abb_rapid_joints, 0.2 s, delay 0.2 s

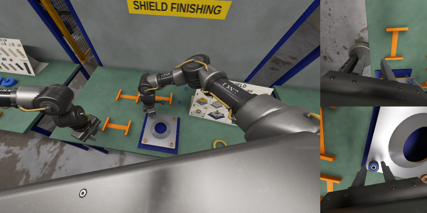R joints 76 -3 -114 71 -63 -6 66, 494 -12 81, 0 0 -100, -99 -17 0, 42. L joints 90 42 -118 132 -69 -18 51, 362 279 192, 0 0 -100, 82 -57 0, 42. Torso joints 941. Base. Head -10 58. Camera 118 -12 772, 52 -9 -85, -17 -98 0
T_ROB_R: MoveAbsJ [75.8,-3.0,-114.1,71.5,-63.4,-6.4,66.1], vmax, fine, tool0;
T_ROB_R: g_MoveTo 41.5;
T_ROB_L: MoveAbsJ [90.4,42.5,-117.9,132.1,-68.7,-17.8,51.4], vmax, fine, tool0;
T_ROB_L: g_MoveTo 41.6;
Set_torso [941.2];
Set_base [0.0,0.0,0.0];
Set_head [-10.0,58.0];

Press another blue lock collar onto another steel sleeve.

T_ROB_R: MoveAbsJ [77.1,-2.4,-113.0,73.7,-64.8,-6.4,67.5], vmax, fine, tool0;
T_ROB_L: MoveAbsJ [90.5,42.4,-117.9,132.1,-68.7,-17.8,51.5], vmax, fine, tool0;
Set_base [0.0,-0.1,0.0];
